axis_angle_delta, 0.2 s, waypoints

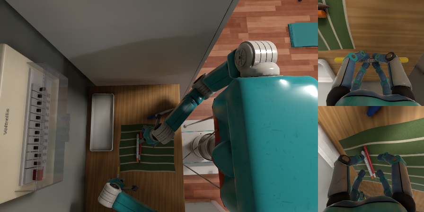R 395 -71 64, 37 2 -93, -43 89 -15, 45, tips 0 -29 123, 29 0 123, 0 29 123, -29 0 123. L 541 147 56, 5 0 -100, -69 72 -3, 13, tips 0 13 121, 13 0 121, 0 -13 121, -13 0 121. Base. Camera 337 -31 1111, -1 -18 -98, -100 5 0

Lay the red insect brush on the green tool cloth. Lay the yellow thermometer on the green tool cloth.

right position: -1.7 -2.9 -0.1; rotation: 0.21 0.32 -0.93 13.3; gripper: 4.6; thumb: 0.0 0.0 0.0; index: 0.1 0.0 0.0; middle: 0.0 0.1 0.0; ring: -0.1 0.0 0.0
left position: -3.5 -4.0 0.5; rotation: -0.05 -0.99 -0.08 6.1; gripper: 0.0; thumb: 0.0 -1.4 -0.9; index: -1.9 0.0 -1.2; middle: 0.0 1.7 -1.0; ring: 1.7 0.0 -1.0
base: 0.0 0.0 0.0
